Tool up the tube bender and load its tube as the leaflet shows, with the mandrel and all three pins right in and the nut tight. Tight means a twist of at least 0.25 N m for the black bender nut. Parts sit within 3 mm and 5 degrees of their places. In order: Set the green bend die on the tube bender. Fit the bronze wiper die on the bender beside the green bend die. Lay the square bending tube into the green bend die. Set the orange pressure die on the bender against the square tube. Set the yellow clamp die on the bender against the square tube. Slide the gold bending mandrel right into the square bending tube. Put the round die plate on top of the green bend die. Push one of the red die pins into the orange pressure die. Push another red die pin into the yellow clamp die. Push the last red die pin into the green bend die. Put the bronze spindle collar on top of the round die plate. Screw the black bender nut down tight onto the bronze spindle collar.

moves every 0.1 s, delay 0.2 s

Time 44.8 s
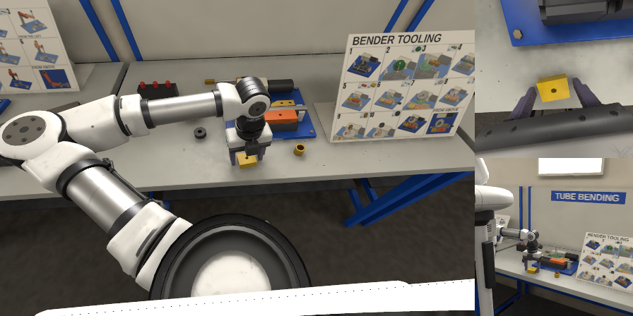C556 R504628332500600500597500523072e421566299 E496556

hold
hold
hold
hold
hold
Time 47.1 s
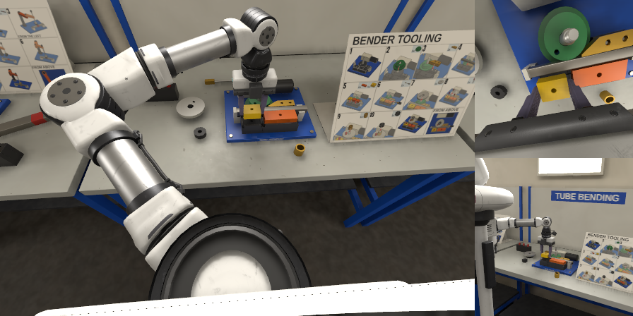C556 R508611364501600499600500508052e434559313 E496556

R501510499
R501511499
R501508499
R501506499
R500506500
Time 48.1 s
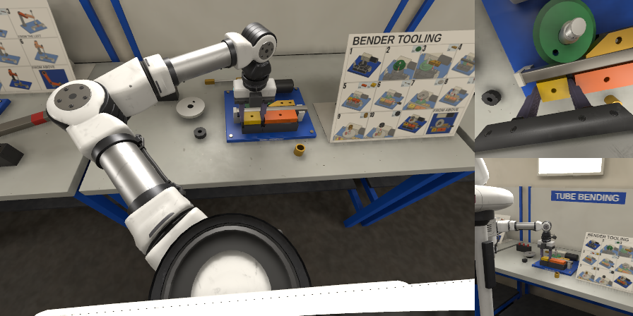C556 R509618364501600500600499507052e434563314 E496556

hold
R500501499499500500510
R500501499499500499505
hold
hold
hold
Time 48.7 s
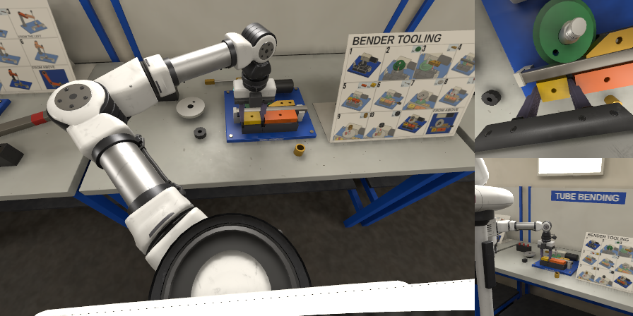C556 R509618364501600499600499507052e434563314 E496556

hold
hold
R500501500500500500500
R500498500
R501489500
R504477500
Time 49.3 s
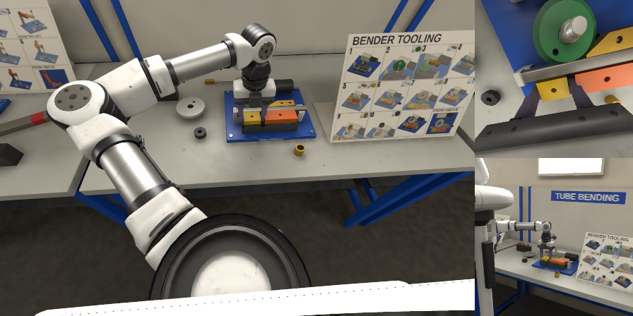C556 R509618364501600499600499507057e434563314 E496556

R516469501
R530465503
R538467505
R539471504
R532477503
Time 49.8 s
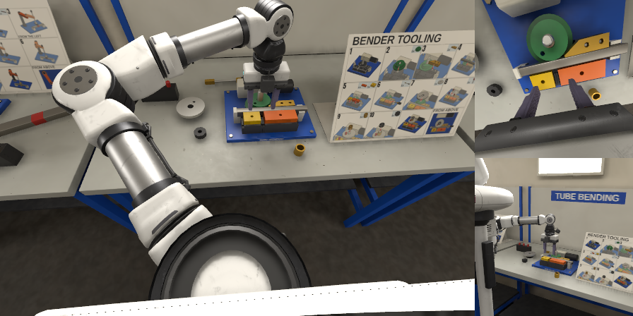C556 R517604365501600499600499507057e439557317 E496556

R523483502
R512492501
hold
R500500500
hold
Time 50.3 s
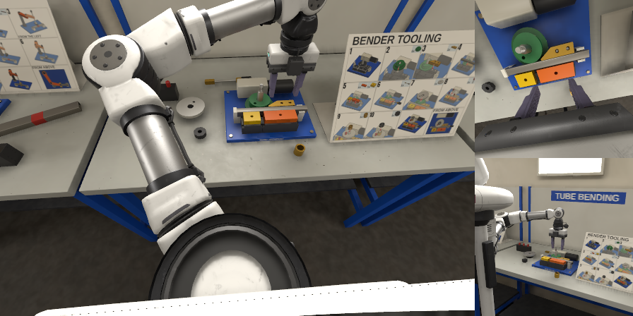C556 R530595366500600499600500507057e451550324 E496556

B502500500
B510500500
B524500500
B539500500
B550501500
B554501501
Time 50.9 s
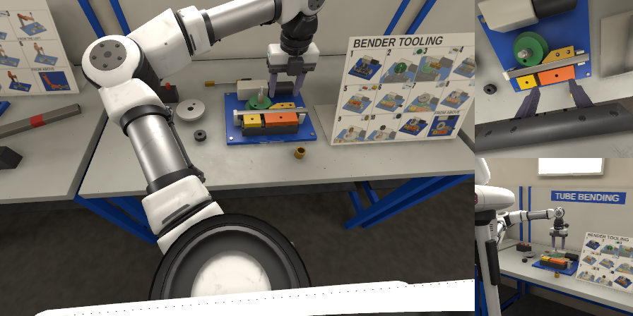C556 R529595366501600500600499507057e451551325 E496556

B551501501
B542501500
B527501500
B511500500
hold
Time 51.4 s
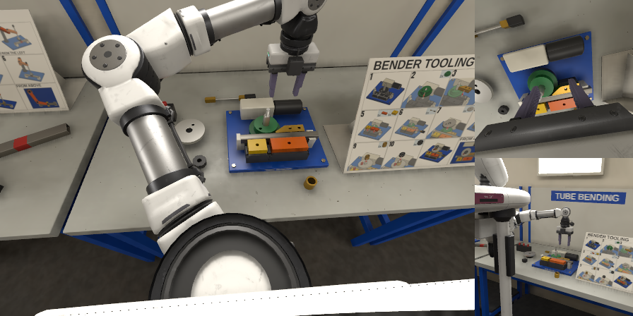C556 R529595366501600499600499507057e451550323 E496556

hold
hold
hold
hold
R501500501500498500460
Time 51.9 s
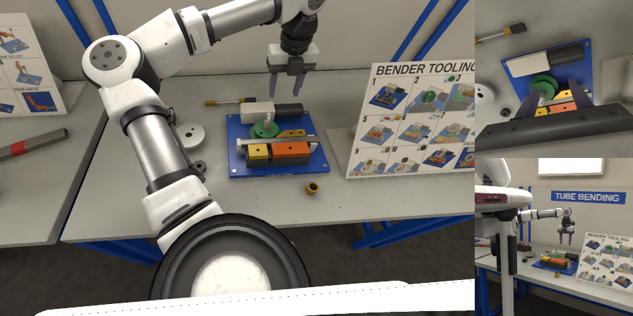C556 R530595366501600499600499507057e451550324 E496556

R506502507501489500460
R513505514502478500460
R518507518503469501500
R520508519503464501460
R521507519503463501461
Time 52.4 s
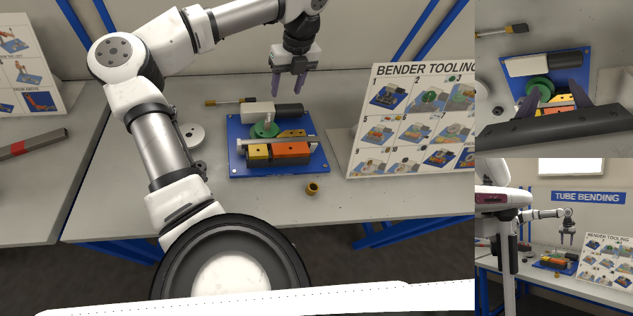C556 R532596369500600501597499523054e454550325 E496556

R522507518503463502500
R523508516503462502500
R525509514503462502500
R527510513502462503500
R529510511501462503500
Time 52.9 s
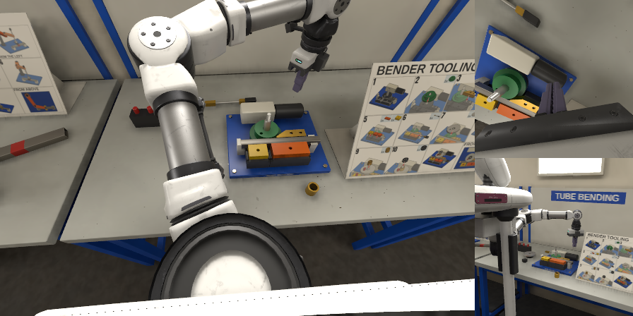C556 R543600378495600504561500579000e469547331 E496556

R530510508501462503500
R530510504501462503500
R530510501501462503500
R529510500500462503500
R528509498499462503500
